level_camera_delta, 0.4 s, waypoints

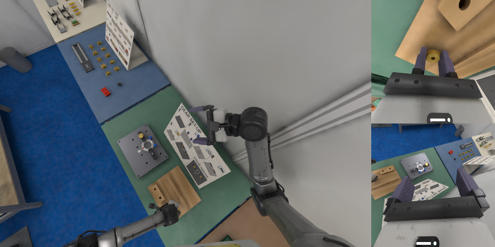R 35 475 179, -87 47 16, -13 -52 85, 94. L -75 961 -132, 0 100 0, 42 0 91, 29. Base. Camera 990, 0 93 36, 100 0 0

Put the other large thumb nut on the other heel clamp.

L498476505500490500471 B500500500
